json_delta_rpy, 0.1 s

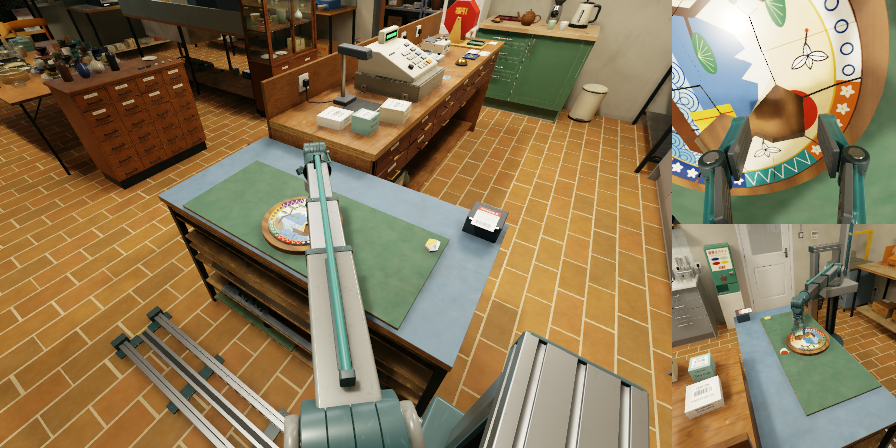R 569 -565 875, 0 0 -100, -18 -98 0, 55. Base. Camera 4 103 1601, 43 -60 -68, -81 -59 0

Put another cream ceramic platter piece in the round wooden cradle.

{"arm": {"position": {"x": 10.3, "y": -18.3, "z": 0.1}, "rotation": {"roll": 0.0, "pitch": 0.0, "yaw": -7.0}, "grip": 0.79}}
